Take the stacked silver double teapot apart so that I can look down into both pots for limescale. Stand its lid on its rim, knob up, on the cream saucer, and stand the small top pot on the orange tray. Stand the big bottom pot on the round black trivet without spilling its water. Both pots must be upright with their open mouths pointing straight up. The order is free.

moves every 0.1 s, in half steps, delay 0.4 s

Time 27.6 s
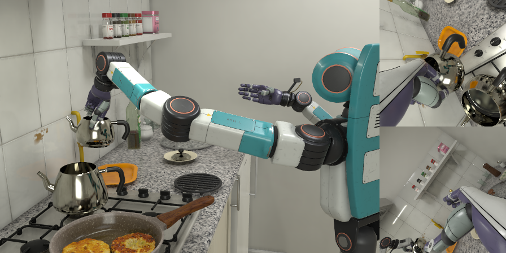C515 R562574669418483446446493584093t515490622i521603619m504605623r487605619l472601598e669632634 L420588578459583462510462408000t515456621i523444621m507442622r492471564l483469557e493568521

L516566576e515520560
L515574568504500499500
L513580561
L511582547
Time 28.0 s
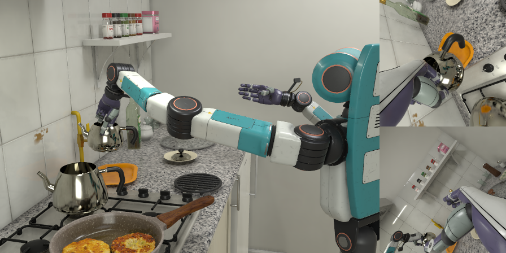C515 R562574669418483446446493584093t515490622i521603619m504605623r487605619l472601598e669632634 L424599598459583462510462408000t515456621i524444622m507442622r492471564l483469557e495570536

L509576537502502500500
L504560524
L503542514502500500500
L501520506
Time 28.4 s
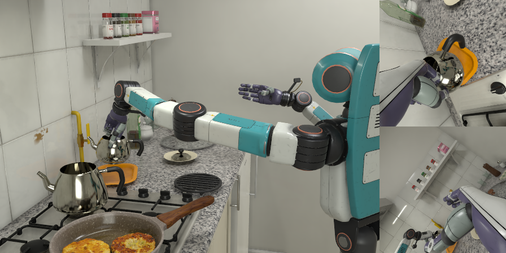C515 R562574669418483446446493584093t515490622i521603619m504605623r487605619l472601598e669632634 L427617613460583462510463408000t515456621i524444622m507442622r492471564l483469557e499577548

Lt507470481m498521487
hold
hold
hold
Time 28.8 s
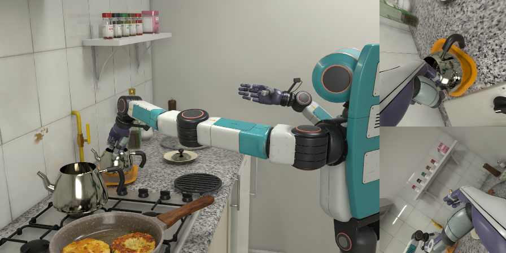C515 R562574669418483446446493584093t515490622i521603619m504605623r487605619l472601598e669632634 L428630617460584462510463408000t515456621i524444622m507442622r492471564l483469557e502583555

L502496500
L502498500
L502502500
L502506500
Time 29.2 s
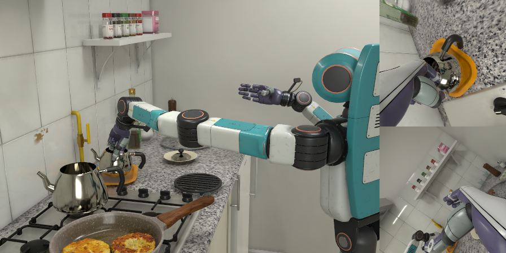C515 R562574669418483446446493584093t515490622i521603619m504605623r487605619l472601598e669632634 L428630617460584463510463408000t515456621i524444622m506443622r492471564l483469557e502584555

L502506500
L502506500
L502506500
L502506500
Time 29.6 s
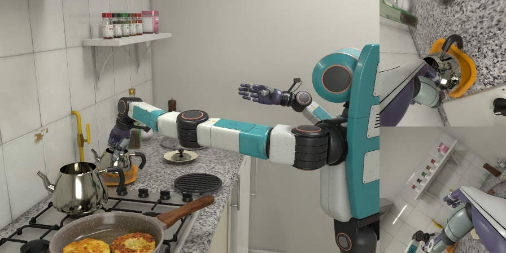C515 R562574669418483446446493584093t515490622i521603619m504605623r487605619l472601598e669632634 L428630617460584463510463407000t515456621i524444622m506443622r492471564l483469557e502584554

L502506500
L502506498
L502506498
L500506500
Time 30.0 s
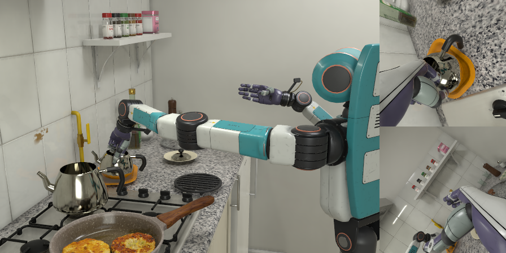C515 R562574669418483446446493584093t515490622i521603619m504605623r487605619l472601598e669632634 L428632618460584463510463407000t515456621i524444622m506443622r492471564l483469557e502585554

L500508500
L502508500
L502508498
L502510500
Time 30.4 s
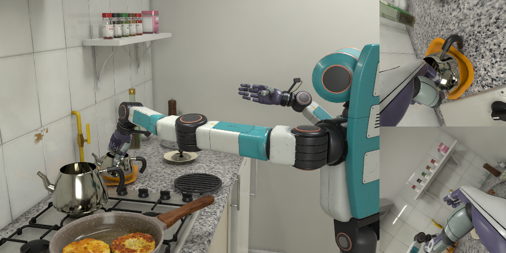C515 R562574669418483446446493584093t515490622i521603619m504605623r487605619l472601598e669632634 L428635617460584463510463408000t515456621i524444622m506443622r492471564l483469557e501586553

L500498500
hold
hold
hold
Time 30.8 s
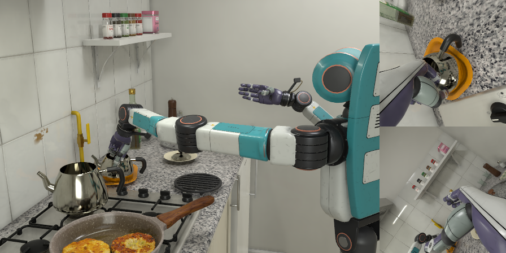C515 R562574668418483446446492584093t515490622i521603619m504605623r487605619l472601598e669632634 L428636617460584463510464407000t515456621i523444621m505443622r492471564l483469557e501587553

hold
hold
L502496502t506471482m499520488
L502498502500500500500t503485493i499506498m500510495r500500499
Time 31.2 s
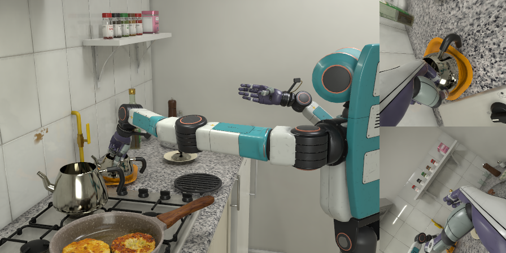C515 R562574669418483446446493584093t515490622i521603619m504605623r487605619l472601598e669632634 L428636617460584463510464407000t515456621i524444621m505443622r492471564l483469557e501587553

L500496502t500501500i500499500m499500500r500499500l500499500
L500496502m499499500r499500500l499500500
L500496500r500500499l500501500
L500496500t500500499i500499500m500500499r500501500l500501500
Lt500501499m500499499l501500500
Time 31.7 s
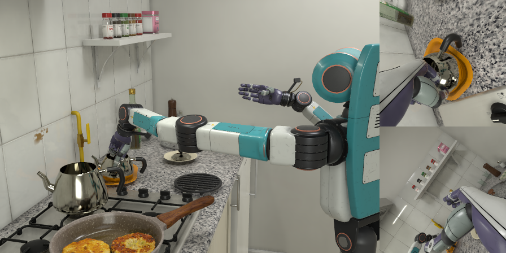C515 R562574669418483446446493584093t515490622i521603619m504605623r487605619l472601598e669632634 L428636617460584462510463408000t515457621i524444622m506443622r492471564l483469557e501587553

Lt500506500i500495501m500495500r500500502l501500502
L502496502t500513500i500491501m500490500r500500505l501501505
L503488506502500502500t500515501i500486501m501488501r499499509l500499507
L506478511503500504500t500514501i500488501m501487501l500499510
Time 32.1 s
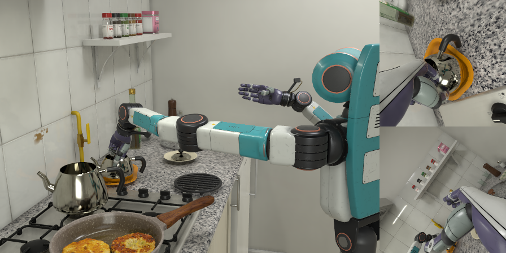C515 R562574669418483446446493584093t515490622i521603619m504605623r487605619l472601598e669632634 L428636618460584463510463407003t515459621i524442622m505440622r492471564l482469556e502587554

L507466517505500507500t500512501i500490500m501488501
L510458523506500509500t500509500i500494500m500491500r500499503l499499504
L510450523506500511500m500496500r500499503l500499502
L509446517508500511500m500499500l500499502
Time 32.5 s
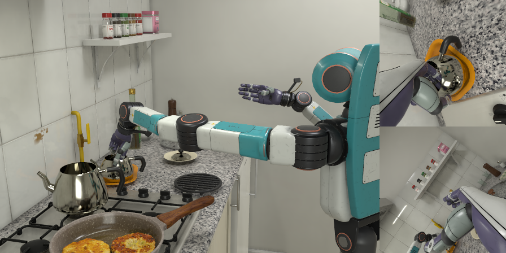C515 R562574669418483446446493584093t515490622i521603619m504605623r487605619l472601598e669632634 L429634619460584463510464407027t515472621i524430623m506430622r492471571l483469562e502587554

L502440498505500507500m500502500r500499502l500499504
L496436476503500506500m500503500
L492444467l500500502
L492458465
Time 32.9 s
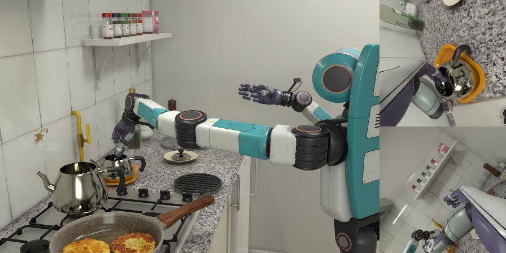C515 R562574669418483446446493584093t515490622i521603619m504605623r487605619l472601598e669632634 L431624624454582467513469406046t515482622i524423623m506420623r491470576l482468567e501584552

L494478477
hold
hold
hold
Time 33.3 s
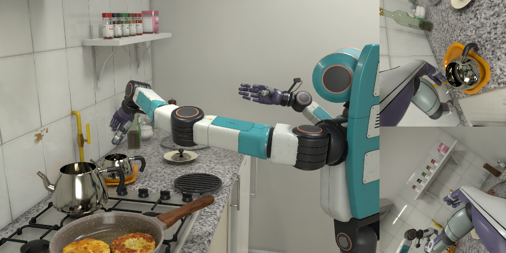C515 R562574669418483446446492584093t515490622i521603619m504605623r487605619l472601598e669632634 L429612619451581469514472405045t515483621i524423623m506422623r491469578l482468570e498579545

hold
Lt500503501i500496500m500498500r500500501
Lt500511502i499487499m500491501r499496515l500499505
Lt500520501i498479497m499482501r496477535l497491522
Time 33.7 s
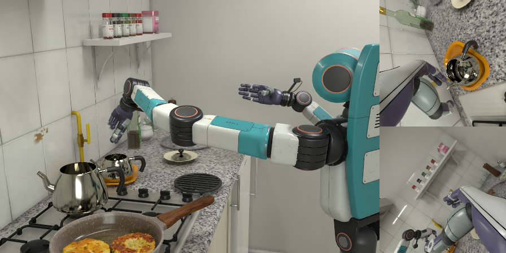C515 R562574669418483446446493584093t515490622i521603619m504605623r487605619l472601598e669632634 L429610617451581469514472405045t515483621i524423623m506422623r492469578l482468570e497578543

Lt501520500i498479496m498478500r495445541l491461534
Lt500517499i498486497m498481499r495431526l492442526
Li499493498r497450508l493441507
Lr501477498l496466495
Lr502492497l499486495
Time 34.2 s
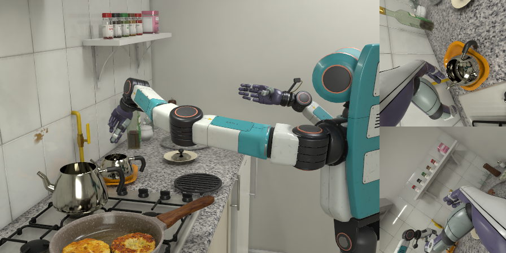C515 R562574669418483446446493584093t515490622i521603619m504605623r487605619l472601598e669632634 L429610617451581469514472405074t515497623i522407622m506410624r489458603l479465584e497578543

L501496496t500499500i500502501m500502500r502498499l500501500
L499486482502500498500t500495500i500505502m500505500r501502499l500505503
L495474464503500493500t500492500i500508502m500509500r500507500l500506503
L491464443502498491500t500490500i500509503m500511500r500510500l500504502e485482454
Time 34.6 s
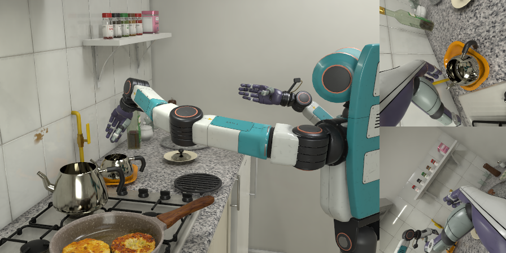C515 R562574669418483446446493584093t515490622i521603619m504605623r487605619l472601598e669632634 L429610617451581469514472405093t515509622i521396619m504395623r486398621l472402600e497578543

L488460423502498491500t500490499i500510502m500511500r500511500l500505502
L486460411504498489500t500490500m500511500r500511500l500507503
L487466405504498487500t500489500i500508501m500511500r500510500l500509503
L486474401504496487500t500490500i500508501m500511500r500510500l500510503
